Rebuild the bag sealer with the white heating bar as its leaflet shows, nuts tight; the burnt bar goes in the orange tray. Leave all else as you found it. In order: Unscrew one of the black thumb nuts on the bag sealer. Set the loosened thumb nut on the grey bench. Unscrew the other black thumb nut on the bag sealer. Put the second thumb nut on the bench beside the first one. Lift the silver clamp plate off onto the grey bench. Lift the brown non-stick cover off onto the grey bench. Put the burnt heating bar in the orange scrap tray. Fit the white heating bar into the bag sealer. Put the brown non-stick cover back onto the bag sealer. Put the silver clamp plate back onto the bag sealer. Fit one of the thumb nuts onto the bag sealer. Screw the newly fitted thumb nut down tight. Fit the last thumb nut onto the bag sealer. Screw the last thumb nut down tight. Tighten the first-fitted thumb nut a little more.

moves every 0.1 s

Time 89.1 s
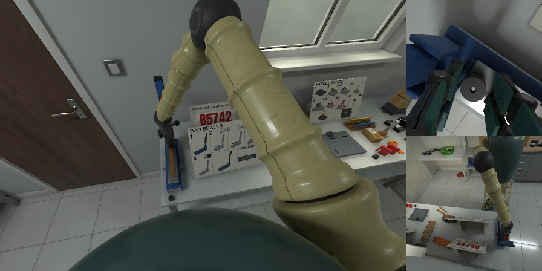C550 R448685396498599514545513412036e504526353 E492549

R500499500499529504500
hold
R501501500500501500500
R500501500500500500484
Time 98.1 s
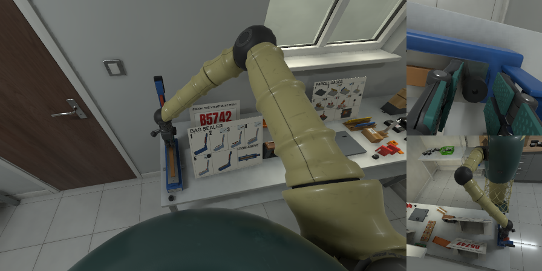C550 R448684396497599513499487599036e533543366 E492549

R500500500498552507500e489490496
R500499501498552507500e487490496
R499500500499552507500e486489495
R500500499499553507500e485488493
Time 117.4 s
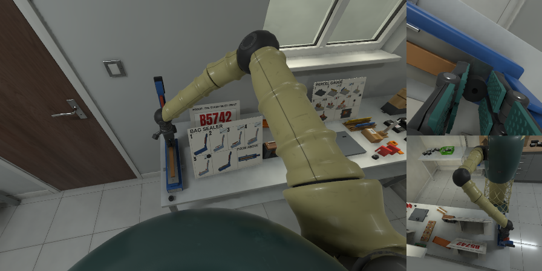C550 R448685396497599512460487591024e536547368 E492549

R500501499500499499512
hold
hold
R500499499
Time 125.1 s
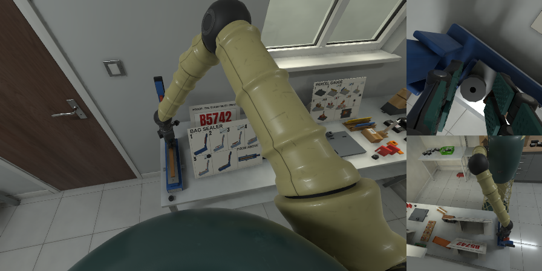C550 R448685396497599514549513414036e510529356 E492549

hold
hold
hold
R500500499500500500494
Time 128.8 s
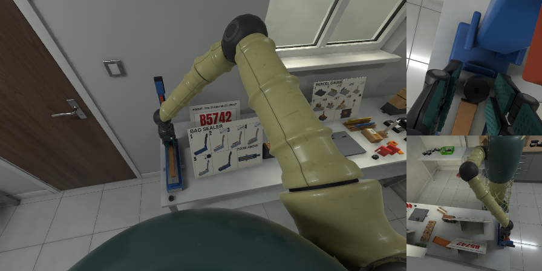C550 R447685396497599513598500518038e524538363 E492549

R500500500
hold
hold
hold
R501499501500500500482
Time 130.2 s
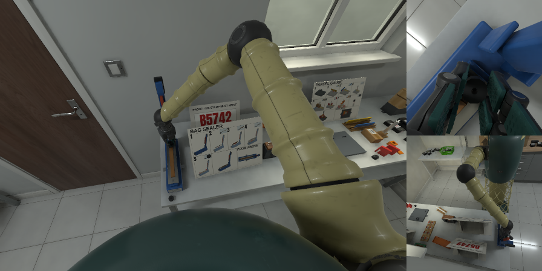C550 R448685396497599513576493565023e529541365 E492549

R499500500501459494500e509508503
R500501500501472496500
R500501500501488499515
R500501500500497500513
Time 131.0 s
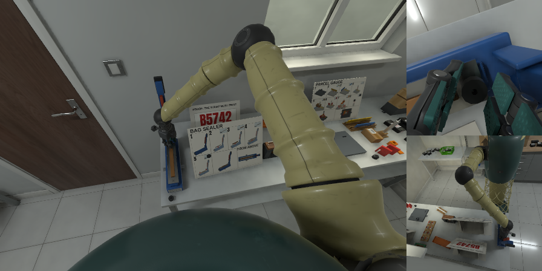C550 R447685396497599513543489590036e532543366 E492549

R500500500499534504500e493494498
R500500500499545506500e491493497
R499500500499548507500e489491496
R499499499499548507500e488490495
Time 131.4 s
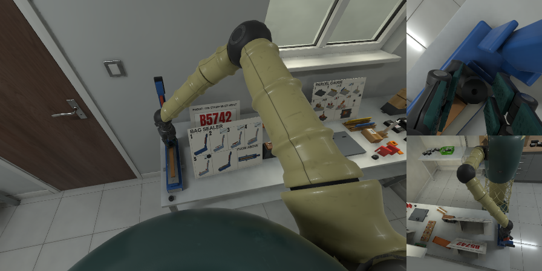C550 R448686396497599514582494557036e528540365 E492549

R500499500499548506500e486490494
R500500500498548506500e485490493
R500500500498548507500e484489493
R500500500499548507500e483488492
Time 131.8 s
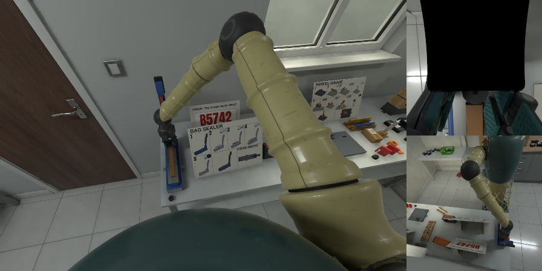C550 R448685396497599513598505479036e521536362 E492549

R500499499499548506500e481488491
R500499499499548506500e480489490
R500500500499547506500e479489489
R500500500499533505500
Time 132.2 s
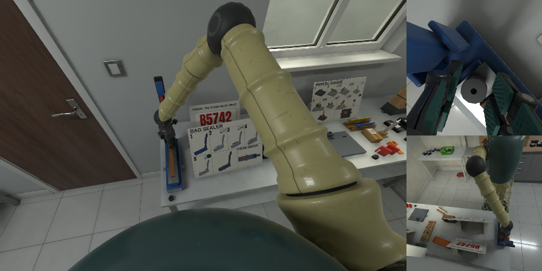C550 R448685396498599514559512420036e513530358 E492549

R500500500499514502500
hold
R501500500500500500484
hold
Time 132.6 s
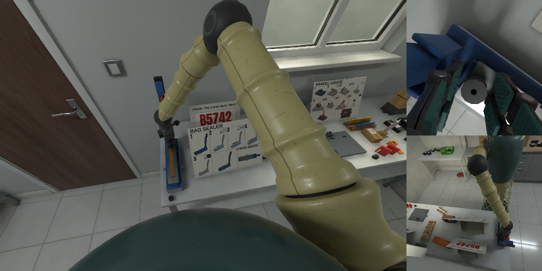C550 R448685396497599513548513413035e511530357 E492549

hold
hold
hold
R500500500500500500495
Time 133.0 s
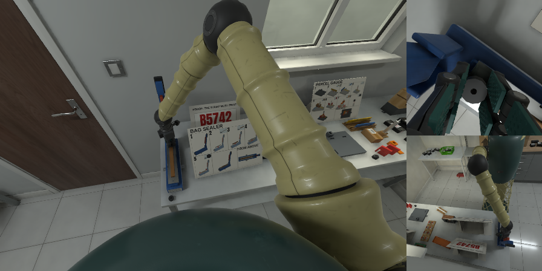C550 R448685396497599513548513413023e511530357 E492549

hold
hold
R499500500501477497500
R499500500501454494500e521511511
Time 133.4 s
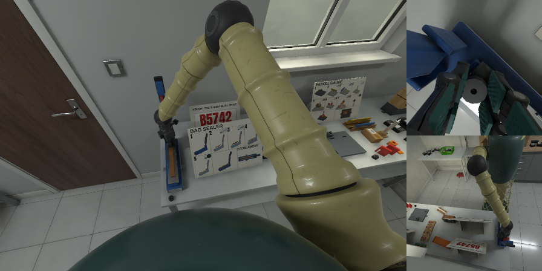C549 R448685396498599513567511427023e513530358 E492549

R500500500501446493500e526515514
R500500500502445493500e525515512
R500500500502446493500e521514510
R500500500501450493500e517513508
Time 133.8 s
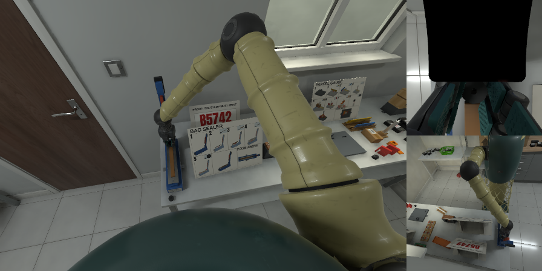C550 R447685396497599514600503499023e523537363 E492549

R499501500501468496500e510508505
R500500500500488499500
R500496500
R499491500
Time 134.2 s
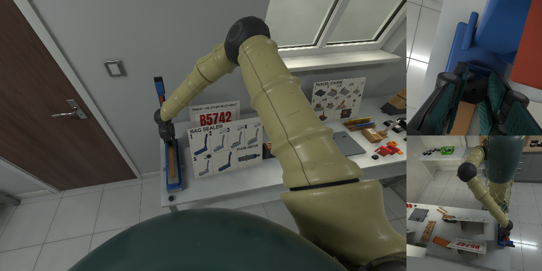C550 R448684396497599513598501519023e526539364 E492549

R499488499
R500488499
hold
R500498500
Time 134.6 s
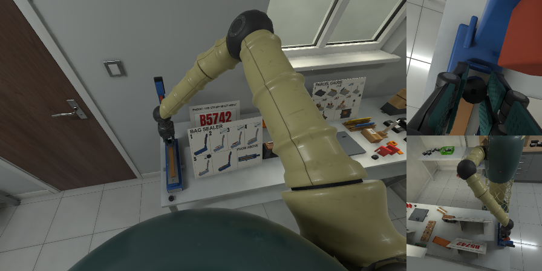C550 R447681396497599513598500519023e527535363 E492549

hold
hold
R502494491
R504489480e500483494
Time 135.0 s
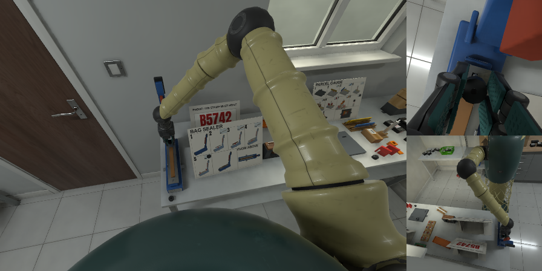C550 R448679393497599513598501518023e527534362 E492549

R508486467e499474490
R512485455e497468487
R514488447500501499500e492466484
R515493442e486468482
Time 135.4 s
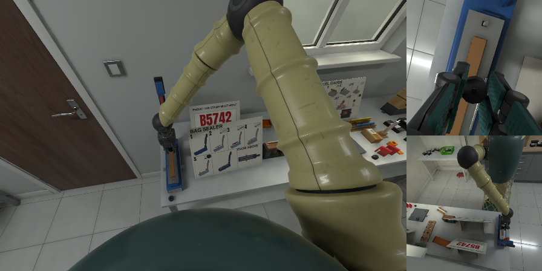C550 R452674377497599514598501518023e525520357 E492549

R517497441e482471481
R519499441e480474480
R520504441e479482483
R520507441e481490488
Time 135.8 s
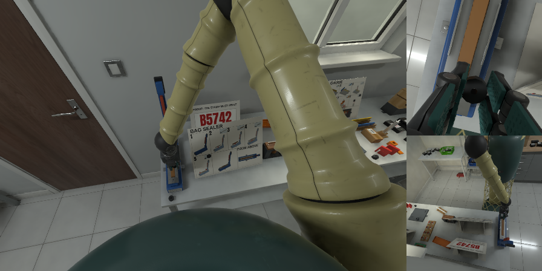C549 R460674351497599514598500518023e516509348 E492549

R520508443e489500496
R520510444
R519514448
R516517454
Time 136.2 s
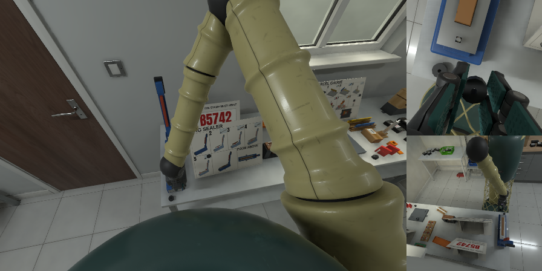C549 R470679325498599514598500518023e513513350 E492549

R511522468499499500500
R505526483
R500532499e493536513
R496537509e491537512
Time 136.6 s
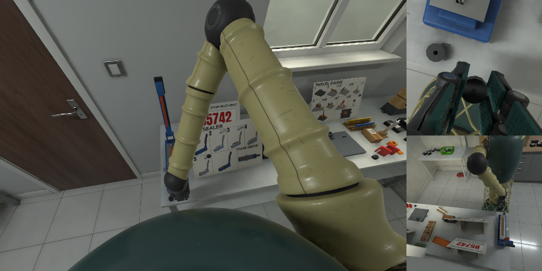C550 R471692319498599513598500519023e512528357 E492549

R496537512e494537511
R497533509e497533509
R499524505e498526506
R500516501e499518504
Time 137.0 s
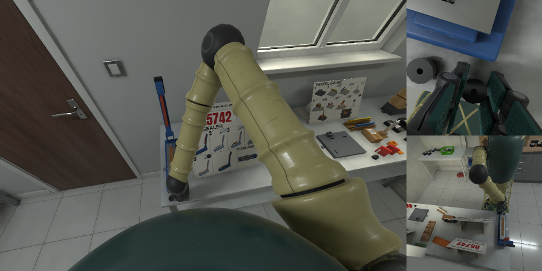C550 R470704322498599513598500518023e510542360 E492549

R500508500
R500502500501500500515
hold
hold
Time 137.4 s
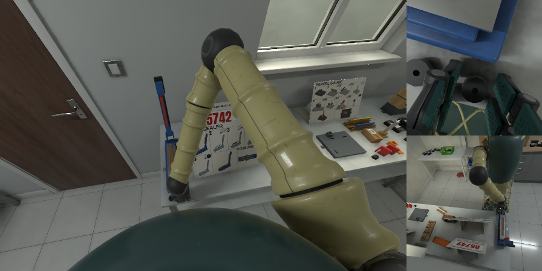C550 R470706323498599514598500518038e510544361 E492549

hold
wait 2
R500491500
R500482499
R503473494499499500500
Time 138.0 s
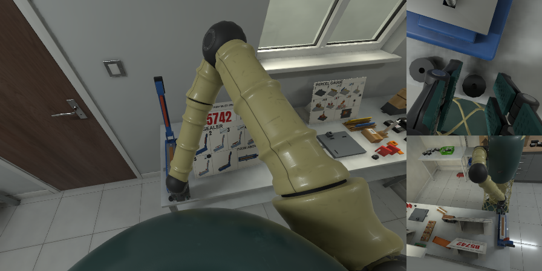C550 R471700322497599513598500519038e511540360 E492549

R505468488498499500506e502466490
R502466493498499499500e499460485
R497467502498498499512e497457481
R490468515497498499500
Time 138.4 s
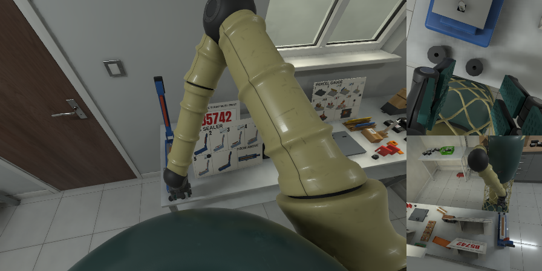C550 R471686321498599511598500521052e511524354 E492549

R484469528496499499507e490452472
R480477539496499499500e506473488
R479487547497500499505e520495505
R481497552496501500500e526513516
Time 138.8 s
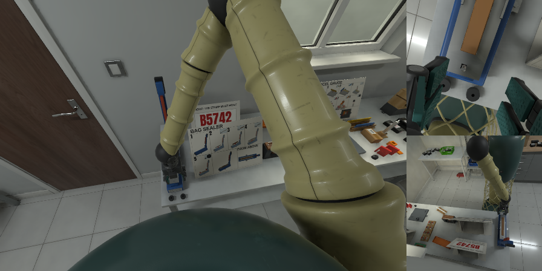C549 R462678339499600505598499522065e514512349 E492549

R481503554497501500500e529524522
R481505553498501500500e528530523
R482506551498501500500e522532520
R485508544498501500500e514529515
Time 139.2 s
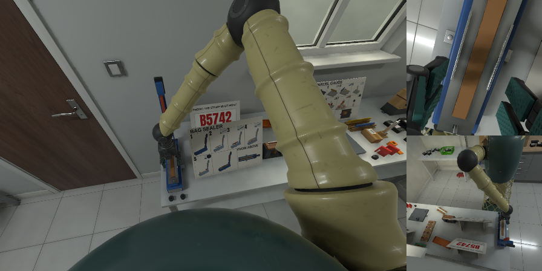C550 R454680362500600501598500520065e526524359 E492549

R489511535499501500505e507525511
R493514521e500520507
R497517508e495515504
R499517501e493512503
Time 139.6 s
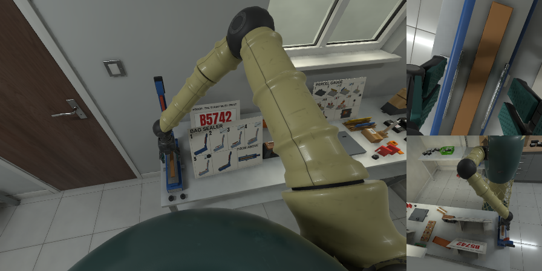C550 R452686369500600499598500519070e527534363 E492549

R500513500
R500507500
R500503499500500500503
R500500499500500500503
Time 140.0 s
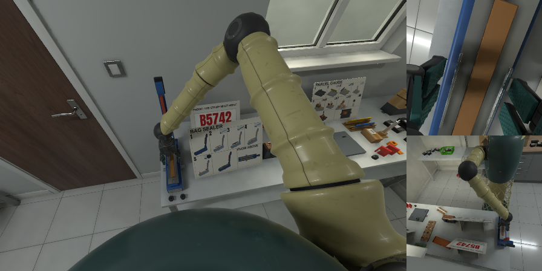C550 R452689369500600500598500519071e525537363 E492549

R500500500500500500497
R500500500
hold
hold
R501499500
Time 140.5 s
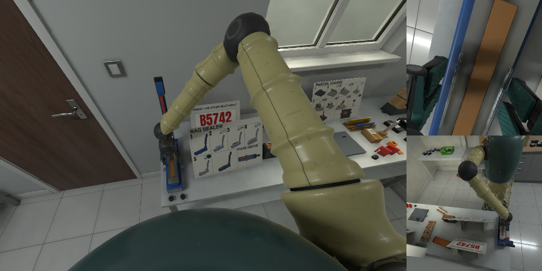C550 R452689369500600500598500519068e526537363 E492549

R502499500500500500478
hold
hold
hold
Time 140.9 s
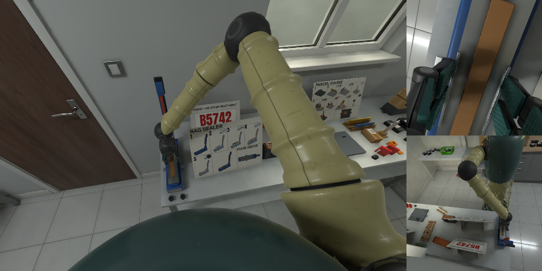C550 R452689369500600500598500519053e526536363 E492549

hold
R499496500
R499491500500500500490
R499487500
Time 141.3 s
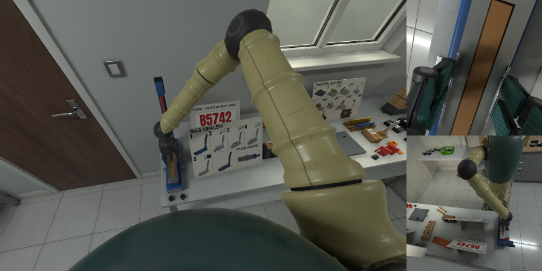C550 R452687369500600500598500519053e526535363 E492549

R500487500
R500487500
R500488500e506493499
Re505497499
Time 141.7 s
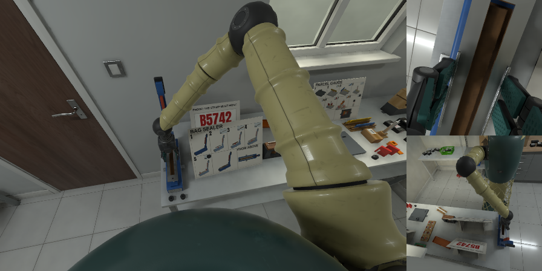C550 R452682370500600500598500519053e528531362 E492549

R500497500
hold
hold
R504493496500496500500
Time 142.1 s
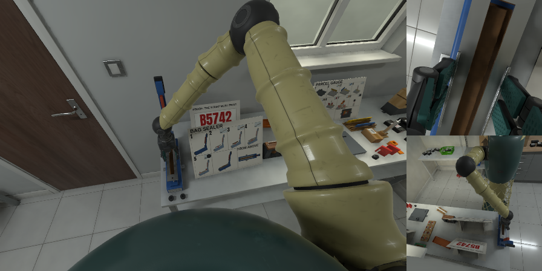C550 R453681369500600500598500520053e529530362 E492549

R511485491500492500500
R520479485500486500500e521480497
R528477480500481500500e529479496
R534479478500478500500e533478495
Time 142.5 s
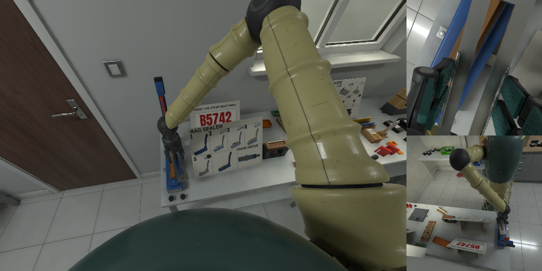C550 R462673363499600501591500542053e537523360 E492549

R538483476500476500500e535481494
R540487476499475499500e535484494
R542492477499476499500e534488494
R544496478499476499500e533490495
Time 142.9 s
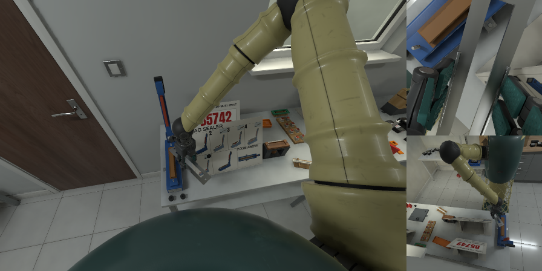C550 R480667352499600500569500572053e551515357 E492549

R545498480500477499500e533491494
R547502484500478500500e534494494
R549504488500479500500e535496494
R552506492499481499500e537497494
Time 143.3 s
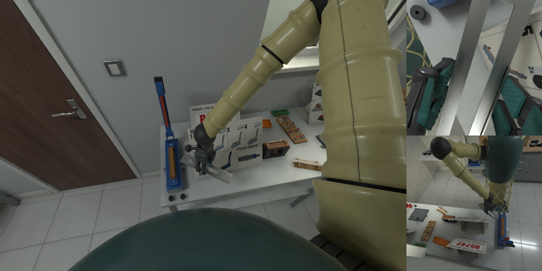C550 R501669346499600500541500591053e567512354 E492549

R555508495499483499500e538499492
R556511497500485499500e539501492
R555514498500486499500e538504492
R555516501500487499500
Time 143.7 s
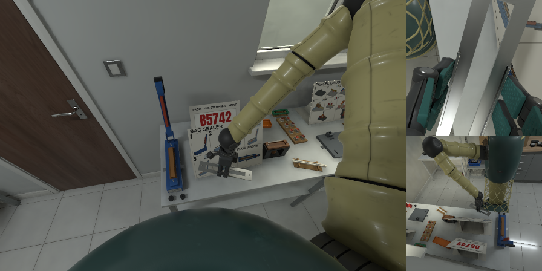C550 R525674345499600500519501598053e584513351 E492549

R556517504500488499500
R555518504500488499500
R554520504500489499500
R551523505501489499500
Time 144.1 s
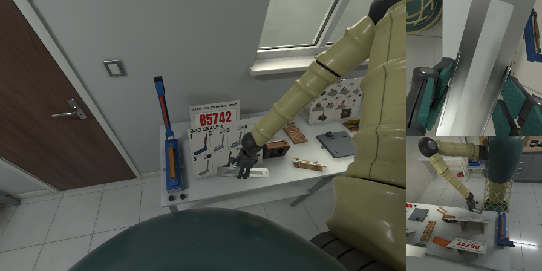C550 R549683347499600499501501600053e598515347 E492549

R549527505501488499500
R546531504500488499500
R541534503500489499500
R529534503500493499500
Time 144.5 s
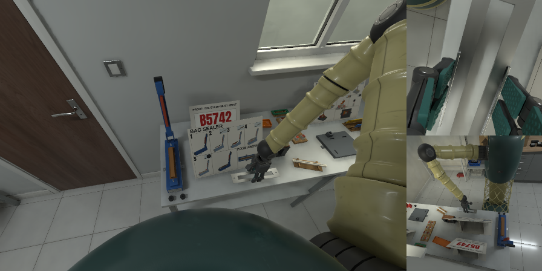C550 R568697348500600499484501599053e607524348 E492549

R516532501500496500500
R506524500
R501515500
R500507500
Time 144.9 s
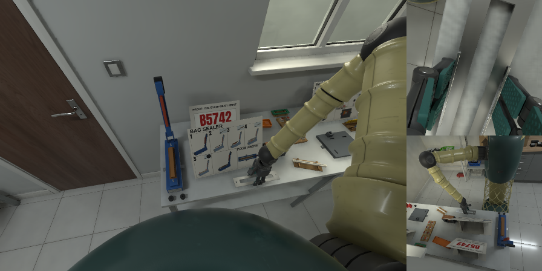C550 R571707349500600499481501598053e611535350 E492549

R499502499501500500514
hold
hold
hold
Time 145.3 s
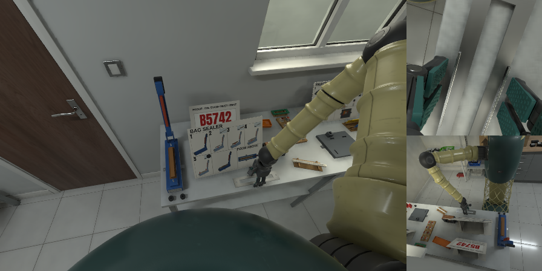C550 R571707348500600500481500598067e613537349 E492549

hold
hold
hold
R500490500
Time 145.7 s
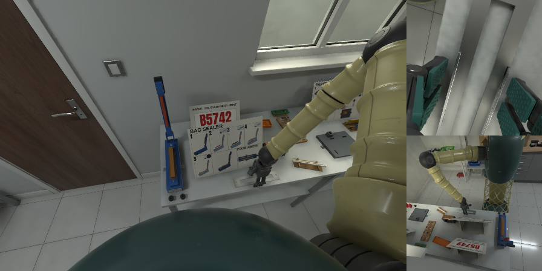C550 R571707348500600500481500598068e613537349 E492549

R499480500500501500500
R492473500500503500500
R483470498500506499500
R470469499500511499500
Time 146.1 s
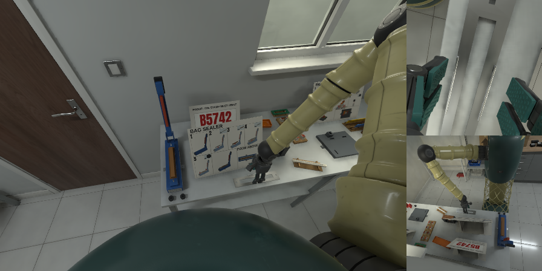C550 R567697348500600500486500599067e610526347 E492549

R460471500499515500503
R454474500499517500503
R451478499500518500491
R449482499500519500500
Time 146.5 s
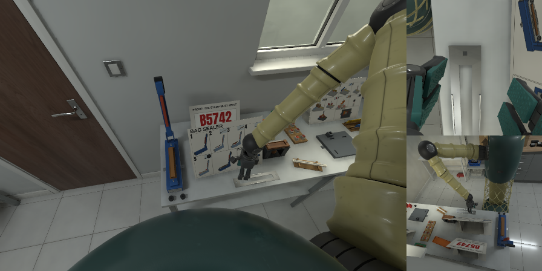C550 R549685348500600500511500599069e603520348 E492549

R448485498500519501488
R447488498500518501500
R447489499500518501495
R447491501500519500500e471506513
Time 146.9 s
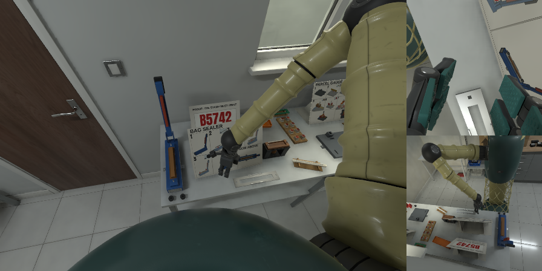C550 R523679348500600500542500591052e590520353 E492549

R448493501500519500496e469508514
R449495501500518501500e467507513
R448494501500518501495e465506511
R447495501500518501500e463507510
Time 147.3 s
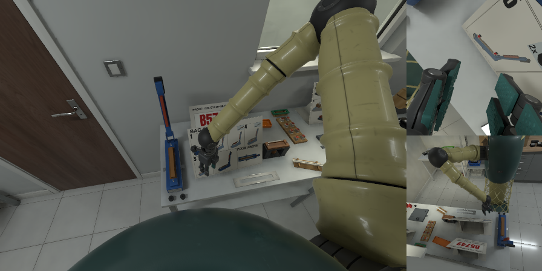C550 R500676348501600500566500575043e575523359 E492549

R446496503500518501496e462507509
R447497506500519501500e461508508
R448498510500519501500e462509507
R450501515500519501500e465511506
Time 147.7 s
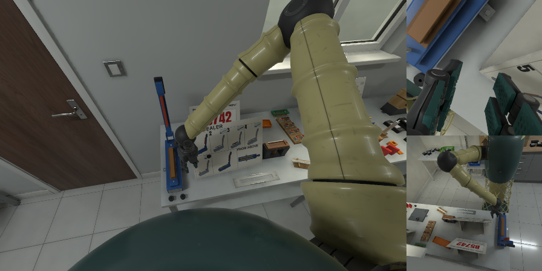C550 R477676352500600500585500553038e558527362 E492549

R453504520501519500497e467515506
R456506528501519500500
R460508533500518501500
R467512532500515501500e480521505
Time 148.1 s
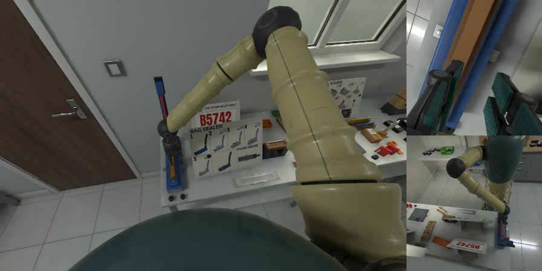C550 R459678364500600499596500528035e544534365 E492549

R475515526501512501500e483521505
R485518517501508501500
R493519509
R498518503
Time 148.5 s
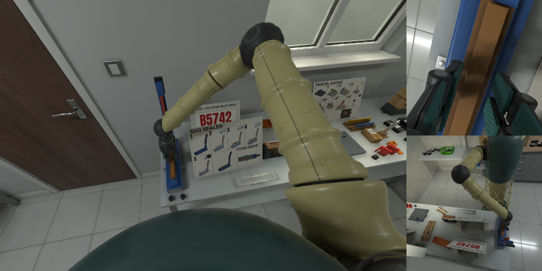C550 R453686370500600500598500519035e538543367 E492549

R500513501501500500500
R500507500
hold
R501500500
